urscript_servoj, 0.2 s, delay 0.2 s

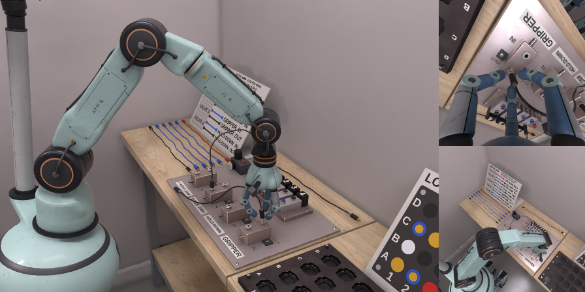R joints 37 24 101 7 48 -132, 382 -293 81, 0 0 -100, -1 100 0, 28, tips 0 -21 146, 19 11 147, -19 11 147. Torso joints 255. Camera -279 -1015 755, 53 73 -44, 81 -59 -2
servoj([0.6402, 0.4243, 1.7700, 0.1291, 0.8296, -2.3001])
rq_move(205)
set_thumb([0.000, -0.021, 0.146])
set_index([0.019, 0.011, 0.147])
set_middle([-0.019, 0.011, 0.147])
set_torso([0.255])

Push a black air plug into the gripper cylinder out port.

rq_move(236)
set_thumb([0.000, -0.013, 0.146])
set_index([0.011, 0.006, 0.146])
set_middle([-0.011, 0.006, 0.146])
